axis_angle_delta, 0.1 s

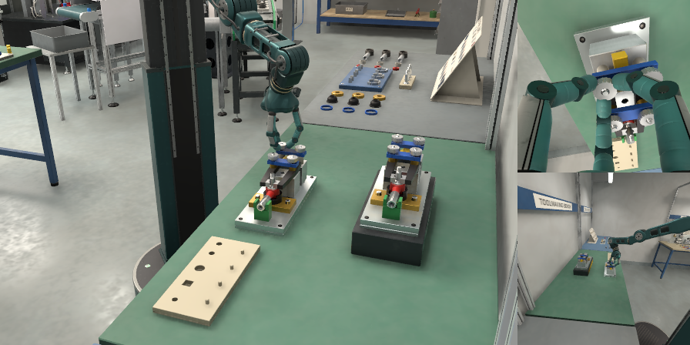R 566 113 128, 8 0 -100, 99 11 8, 20, tips 0 -17 151, 17 10 152, -16 9 152. Base. Camera 1832 -442 699, -84 32 -43, 37 93 -2

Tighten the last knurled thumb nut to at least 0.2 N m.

position: -0.2 0.1 0.2; rotation: 0.06 0.09 -0.99 26.2; gripper: 0.6; thumb: 0.0 1.2 -0.6; index: -2.0 -1.0 -1.1; middle: 1.9 -1.0 -1.1
base: 0.0 0.0 0.0
